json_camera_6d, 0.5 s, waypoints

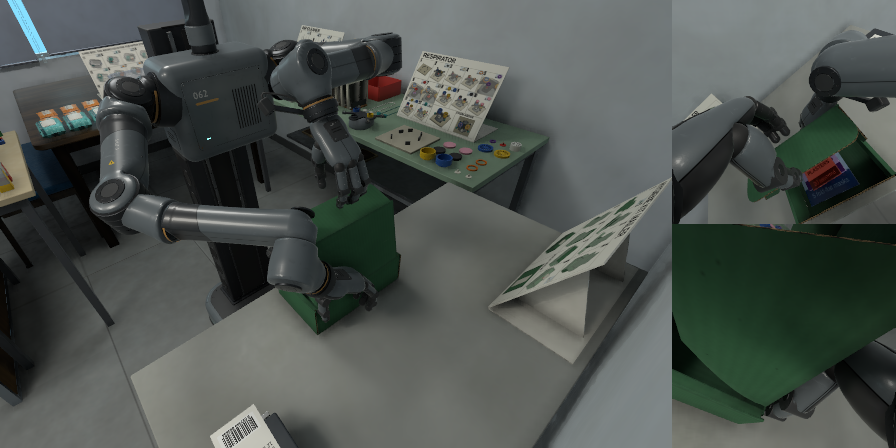R 15 172 734, 4 78 62, 83 -37 42, 68, tips 17 5 124, 27 89 125, 6 89 124, -16 89 121. L -6 -65 678, -4 72 70, -64 -55 54, 49, tips 17 -14 123, 27 -80 125, 6 -80 125, -16 -80 121. Base. Camera 1458, -4 -78 -62
{"right": {"position": [0.015, 0.172, 0.734], "rotation": [-0.558, -0.502, 0.661, 0.829, -0.372, 0.417], "gripper": 0.068, "thumb": [0.017, 0.005, 0.124], "index": [0.027, 0.089, 0.125], "middle": [0.006, 0.089, 0.124], "ring": [-0.016, 0.089, 0.121]}, "left": {"position": [-0.006, -0.065, 0.678], "rotation": [-0.770, 0.424, -0.476, -0.637, -0.554, 0.537], "gripper": 0.049, "thumb": [0.017, -0.014, 0.123], "index": [0.027, -0.080, 0.125], "middle": [0.006, -0.080, 0.125], "ring": [-0.016, -0.080, 0.121]}, "base": [0.000, 0.000, 0.000]}

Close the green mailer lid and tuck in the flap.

{"right": {"position": [0.015, 0.171, 0.734], "rotation": [-0.558, -0.503, 0.660, 0.829, -0.374, 0.416], "gripper": 0.068, "thumb": [0.017, 0.004, 0.124], "index": [0.028, 0.089, 0.125], "middle": [0.006, 0.089, 0.124], "ring": [-0.016, 0.089, 0.121]}, "left": {"position": [0.017, -0.010, 0.690], "rotation": [-0.772, 0.418, -0.478, -0.628, -0.618, 0.473], "gripper": 0.049, "thumb": [0.017, -0.014, 0.124], "index": [0.027, -0.079, 0.124], "middle": [0.006, -0.079, 0.124], "ring": [-0.016, -0.080, 0.121]}, "base": [0.000, 0.000, 0.000]}
